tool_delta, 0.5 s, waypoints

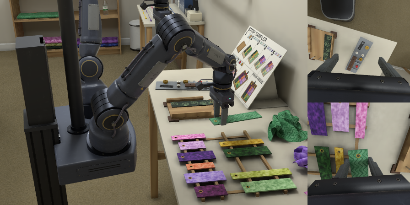R 242 695 1302, 0 100 0, -28 0 96, 50. L 30 502 1765, 0 100 0, -30 0 96, 110. Base. Camera 1629, -1 43 90, 100 1 0

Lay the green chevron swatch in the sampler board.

R484553499500501405495 L500500500500500500500
